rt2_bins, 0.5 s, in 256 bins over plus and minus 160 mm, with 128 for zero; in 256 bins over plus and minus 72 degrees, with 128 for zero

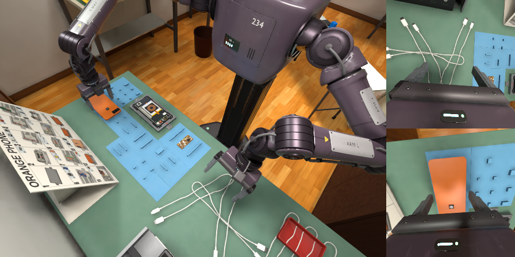R 508 -407 33, 0 0 -100, -100 -2 0, 89. L 451 223 126, 39 -15 -91, -3 -99 15, 110. Base. Camera 676 269 719, -43 -35 -83, -69 72 6

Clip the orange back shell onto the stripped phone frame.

0 128 128 121 128 128 128 89 128 128 128 128 128 128 0 128 128 128
